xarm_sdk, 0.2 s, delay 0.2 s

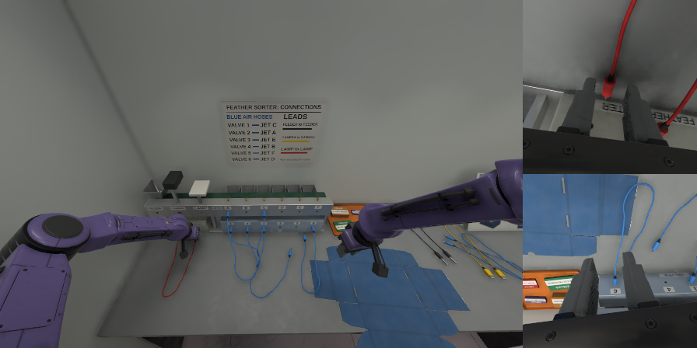R 426 -275 243, 17 3 -99, -18 98 0, 30. L 602 321 37, 38 2 -93, -5 100 0, 33. Base. Head 0 38. Camera 136 0 786, 79 0 -62, 0 -100 0
right.set_servo_cartesian([426.5, -274.6, 242.7, 179.9, 9.9, -169.4])
right.set_gripper_position(272)
left.set_servo_cartesian([601.7, 321.2, 36.6, -179.8, 22.1, -177.2])
left.set_gripper_position(296)
base.move(0.0, 0.0, 0.0)
head.move(0.0, 38.1)

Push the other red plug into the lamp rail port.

right.set_servo_cartesian([426.5, -274.7, 242.7, 179.9, 9.9, -169.4])
left.set_servo_cartesian([603.5, 321.0, 33.7, -179.8, 22.2, -177.2])
left.set_gripper_position(249)
base.move(0.1, 0.0, 0.0)
